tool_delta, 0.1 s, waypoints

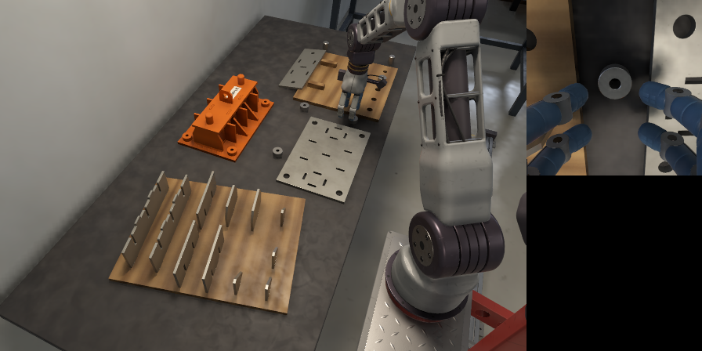R 272 791 969, 0 100 0, -40 0 -92, 38, tips 18 -27 147, 18 27 147, -18 27 147, -18 -27 147. Base. Camera 840, 0 75 66, 100 0 0

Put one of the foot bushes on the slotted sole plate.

R501501521500500500501t500500500i500500500m500500500r500500500
